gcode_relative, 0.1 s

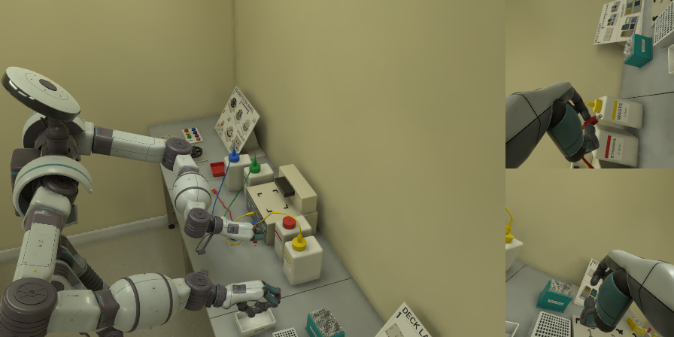R 590 -645 243, 52 -14 -84, 82 -21 54, 16, tips 24 33 133, 26 84 135, 8 54 93. L 675 -300 220, 67 34 -66, -68 65 -35, 2, tips 27 -41 133, 27 -71 134, 8 -56 79. Base. Camera 250 -1488 1394, 27 78 -56, 95 -33 0

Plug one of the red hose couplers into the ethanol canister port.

T1 G91 G1 X0.0 Y0.0 Z0.0 A0.0 B0.0 C0.0 S15.8
T2 G91 G1 X6.6 Y5.4 Z8.2 A2.5 B-2.2 C-2.2 S0.0
